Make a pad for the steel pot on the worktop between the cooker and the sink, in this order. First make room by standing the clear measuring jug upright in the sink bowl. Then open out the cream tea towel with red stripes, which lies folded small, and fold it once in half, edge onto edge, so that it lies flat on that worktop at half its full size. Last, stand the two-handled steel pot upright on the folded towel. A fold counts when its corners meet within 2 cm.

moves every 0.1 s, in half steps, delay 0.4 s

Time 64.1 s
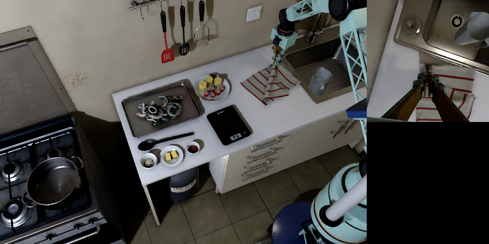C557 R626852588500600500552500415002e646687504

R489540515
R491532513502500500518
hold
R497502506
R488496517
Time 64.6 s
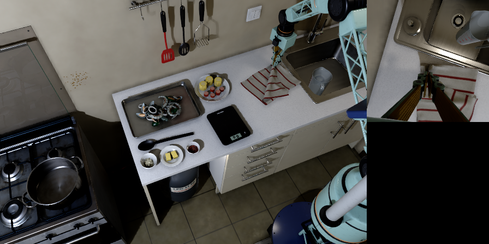C557 R625855589500600499552500415002e646690506

R477500534
R470500543
R472490540
R482462524
R492440501502494500506
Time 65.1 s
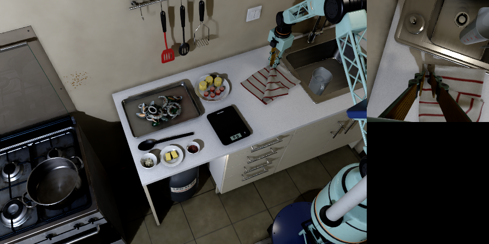C557 R623859592500600500552500415020e644694508

R505442466502470500500
R512464439500446500511
R518482419500434500500
R518482413498432500506
R518482413498432500500
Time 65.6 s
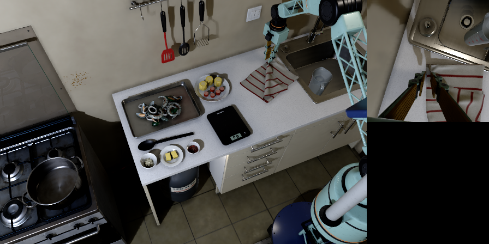C557 R617854600500600499553499415020e642696509

R518484415496432500505
R520484413496434498500
R520484413496434498505
R518486415494434497500
R517484421494438499500
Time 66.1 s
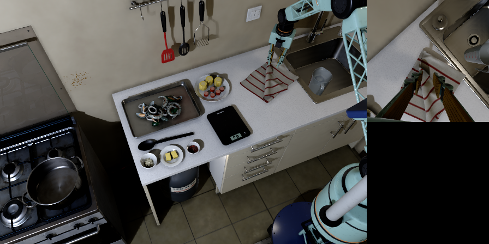C557 R621845579500600502591501459037e644678497

R514488437494452499500
R510492453496466498500
R504498476496482498500
R501500492496494500503
R502500502496500500500
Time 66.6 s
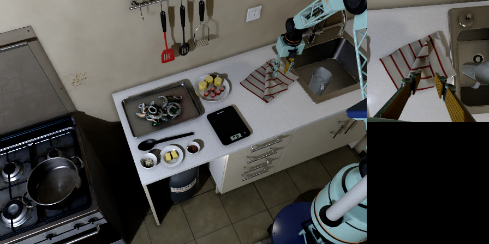C557 R626841557499600502598500519047e647664485

hold
hold
hold
R505522507500492500486
R511546513500482500475
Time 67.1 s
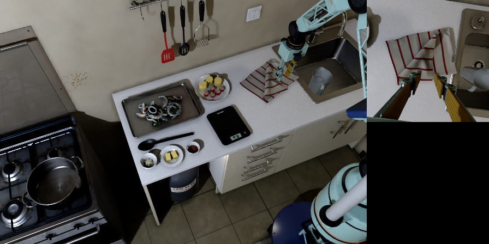C557 R628840551500600501594500535050e647661482

R510560517500480500500
R509554513500482500500
R507546507
R503542506502496500500
R500538502
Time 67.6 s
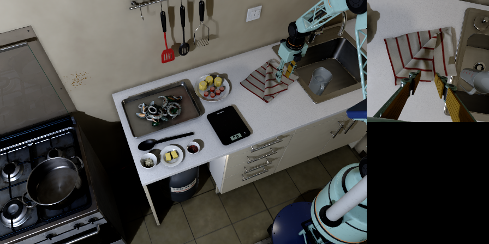C557 R629845552500600500591500541046e647665485

R500532500
R500518500
R500506500
R500506500500500500490
R500504500500500500490
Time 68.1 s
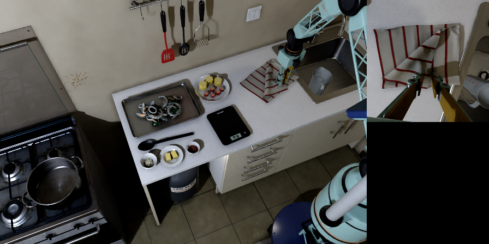C557 R630857554500600499587500549025e647673493

R500504500500500500490
R500502500502500500492
R500502500502500498492
R500502500500500498494
R500502500
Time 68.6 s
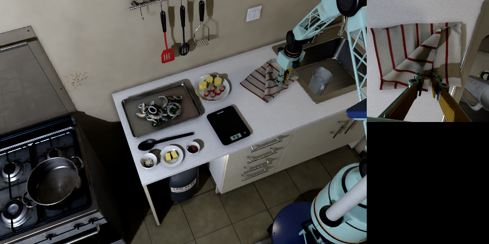C557 R630859554500600499587501549015e646675494

hold
hold
hold
hold
hold
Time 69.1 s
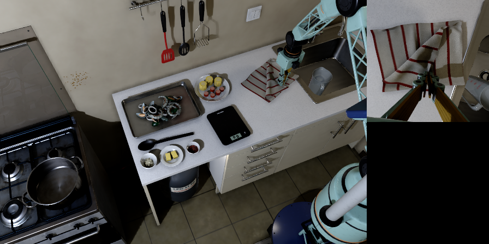C557 R630860554500600500587500549002e646675494

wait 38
R500498500
R496488502
R492476501
R490468503
R490468503
R494480503
hold
R500502500
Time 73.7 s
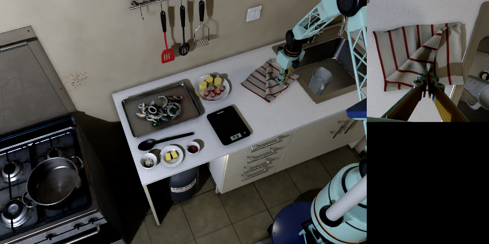C557 R630857554500600500587500549002e646673493

hold
hold
hold
hold
R484482503500514500500
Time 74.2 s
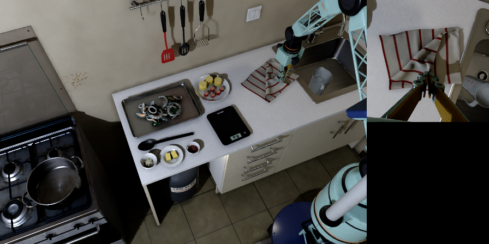C557 R628853555500600500587500549002e646671491

R467464507500528500500
R451456510500542500500
R441462513500552500500
R432468516500560500500
R428472515500562500500
R428486515500562502500
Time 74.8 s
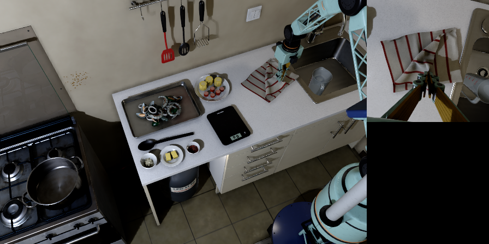C557 R625849555500600500592500540002e644669489

R430500516500564502500
R434514514502564502500
R439526512502562502500
R445534511502558502500
R451536511502552502500
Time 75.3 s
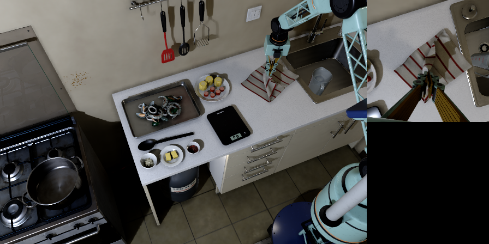C557 R607841559501600500599499486002e635669485

R461538508502540502500
R475532506502526502500
R488520503502514502500
hold
hold
